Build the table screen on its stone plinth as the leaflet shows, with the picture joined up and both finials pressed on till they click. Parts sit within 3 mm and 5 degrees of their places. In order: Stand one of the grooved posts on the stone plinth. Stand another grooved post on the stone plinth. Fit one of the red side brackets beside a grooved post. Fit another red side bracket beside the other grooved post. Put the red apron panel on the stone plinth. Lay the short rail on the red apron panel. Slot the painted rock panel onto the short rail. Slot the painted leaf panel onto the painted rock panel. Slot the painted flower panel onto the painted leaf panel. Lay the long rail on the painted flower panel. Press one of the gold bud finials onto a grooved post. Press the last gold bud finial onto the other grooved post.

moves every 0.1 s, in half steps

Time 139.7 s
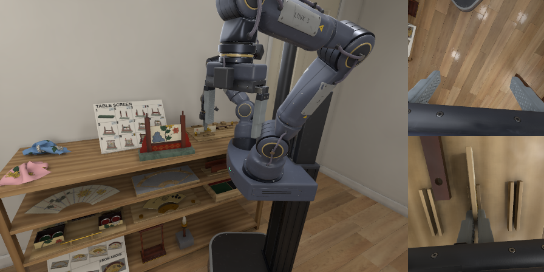C521 R507628613500600501544501410005e518510562 L516535352500600500572500431110e585492384

hold
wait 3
R502482498
R500464498
R493446497500502500500
R484434493
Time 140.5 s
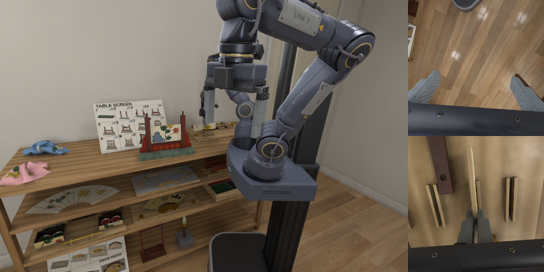C521 R506621612499600501544501410005e520507560 L516535352500600500572500431110e585492384

R471422475500502500500e514460453
R459412454500504500500
R455414439
R456416435498504498500
R456422433
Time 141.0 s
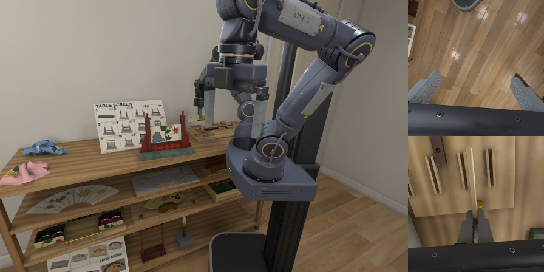C521 R495600599500600501541501409005e526495546 L516535352500600500572500431110e585491384

R452424427500504500500
R452424423
R454422423498502500500e538474461
R453426421498502500500
R451432419
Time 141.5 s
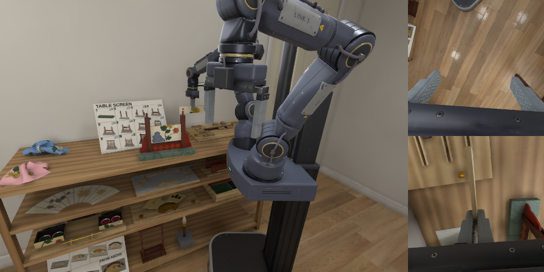C521 R483581580499600501539501408005e537488536 L516535352500600500572500431110e585491384

R448438414500504500500
R443440409
R447442406
R449444406498502500500
R449448409
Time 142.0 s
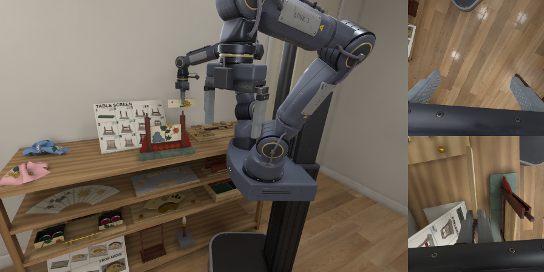C521 R469566556499600501537501407005e540485529 L516535352500600500572500431110e585491384

R445454410e471504452
R444460404
R446468400500502500500
R446480402
R447494410
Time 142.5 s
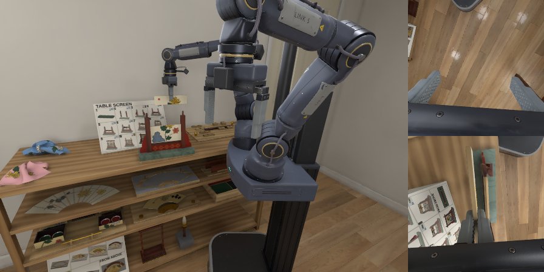C521 R455558532500600501536501407005e532487516 L516536351500600500572500431110e585491384

R461514432498500500500
R473528452
R488528478
R499522494
R502514500
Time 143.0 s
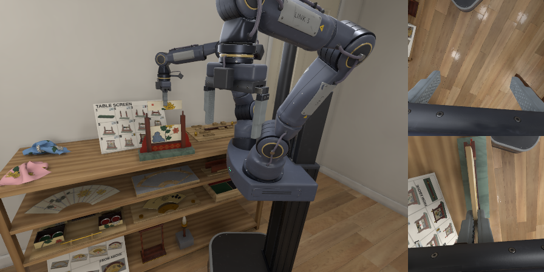C521 R450564523500600500536500407005e526490510 L516535351500600500572500431110e586491384

R502510500
hold
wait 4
R503498504
R503498506
hold
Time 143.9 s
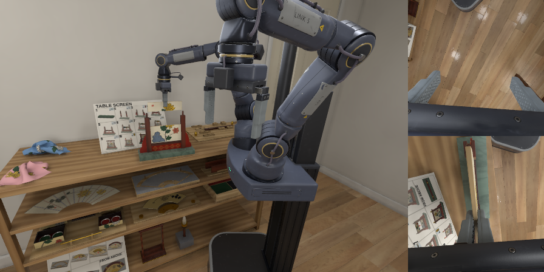C521 R450565523500600500536500407005e526490510 L516536351500600500572500431110e585491384

hold
hold
R502504500
R500508500
R500512500
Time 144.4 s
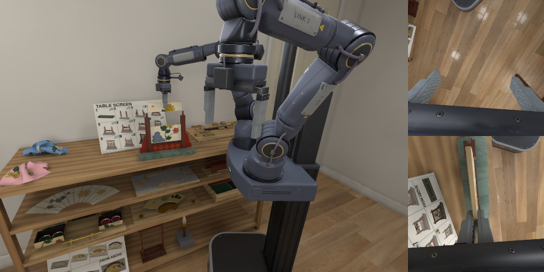C521 R450566523500600500536500407005e525490510 L516535351500600500572500431110e585491384

R500514502
R500518502e492504491
R502522502
R502522502
R502518502
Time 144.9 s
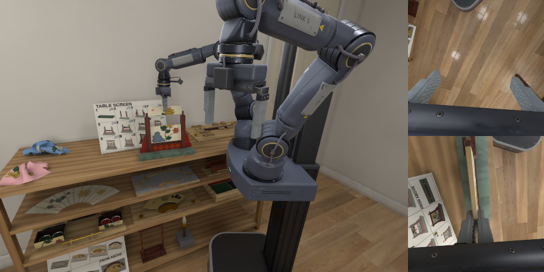C521 R449571523500600500536500407005e524491509 L516536351500600500572500431110e586491384

R502512502
R502508502
R502508502
R502510500
R502518500
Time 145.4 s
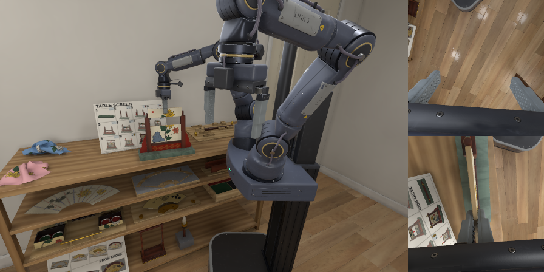C521 R449574523500600500536500407005e523492509 L516535351500600500572500431110e586491384

R502528500
R502540502
R502546502
R502540502
R502528502
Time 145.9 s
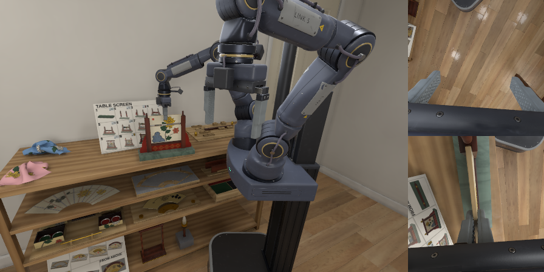C521 R449584523500600500536500407005e520493508 L516535351500600500572500431110e586491384

R503518504
R503510504500500500515
hold
R502502502
hold
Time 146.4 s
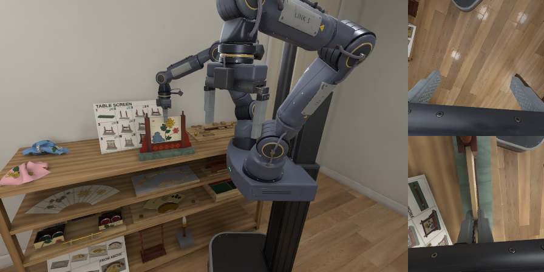C521 R449586523500600500536500407012e519494508 L516536351500600500572500431110e586491384

hold
hold
hold
hold
R502474502
R502448502e518490501
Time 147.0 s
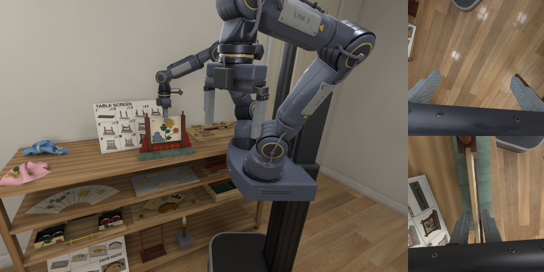C521 R449583523500600500536500407020e519494508 L515536351500600500572500431110e586491384

R503436506
R509442515500500500524
R522454541
R539468568498498500500
R552486588e534482545
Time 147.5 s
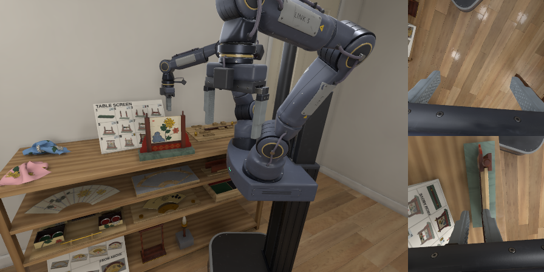C521 R455571532500600500536500407028e526490514 L516536351500600500572500431110e585491384

R560498595500498500500
R562508599
R562514599500498500500
R560518595500498500500
R560522595
